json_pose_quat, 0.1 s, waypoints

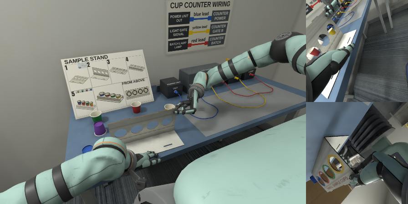R 467 -64 117, 8 99 -9, -95 4 -31, 0, tips 13 32 104, 14 41 105, 5 37 54. L 334 115 -3, -12 -5 -99, -69 72 5, 25, tips 47 -87 62, 22 -120 81, 4 -129 86. Base. Camera 53 185 444, 80 -31 -51, -38 -93 -4
{"right": {"position": [0.467, -0.064, 0.117], "rotation": [0.561, -0.582, 0.455, 0.373], "gripper": 0.000, "thumb": [0.013, 0.032, 0.104], "index": [0.014, 0.041, 0.105], "middle": [0.005, 0.037, 0.054]}, "left": {"position": [0.334, 0.115, -0.003], "rotation": [0.063, 0.374, -0.925, 0.001], "gripper": 0.025, "thumb": [0.047, -0.087, 0.062], "index": [0.022, -0.120, 0.081], "middle": [0.004, -0.129, 0.086]}, "base": [0.000, 0.000, 0.000]}

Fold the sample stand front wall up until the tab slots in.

{"right": {"position": [0.459, -0.062, 0.115], "rotation": [0.596, -0.610, 0.407, 0.326], "gripper": 0.001, "thumb": [0.016, 0.056, 0.092], "index": [0.019, 0.018, 0.090], "middle": [0.005, 0.038, 0.052]}, "left": {"position": [0.333, 0.118, -0.007], "rotation": [0.072, 0.375, -0.924, -0.013], "gripper": 0.009, "thumb": [0.047, -0.088, 0.063], "middle": [0.002, -0.115, 0.099]}}
